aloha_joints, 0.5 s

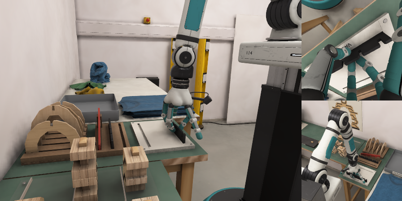R joints 11 44 126 8 7 -12, 448 -69 36, 5 1 -100, 99 -11 5, 17, tips 0 -17 147, 109 -35 132, 9 14 146, -10 13 147, -112 -36 130. Torso joints 743. Base. Camera 781 525 320, -35 -90 -26, -93 36 2
[0.188, 0.759, 2.206, 0.137, 0.126, -0.214, 0.11, 0.000, -0.017, 0.147, 0.109, -0.035, 0.132, 0.009, 0.014, 0.146, -0.010, 0.013, 0.147, -0.112, -0.036, 0.130, 0.743, 0.000, 0.000, 0.000]

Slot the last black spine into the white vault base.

[0.187, 0.671, 2.206, 0.094, 0.208, -0.170, 0.11, 0.000, -0.016, 0.147, 0.112, -0.036, 0.130, 0.009, 0.014, 0.146, -0.010, 0.014, 0.147, -0.113, -0.037, 0.129, 0.743, 0.000, 0.000, 0.000]
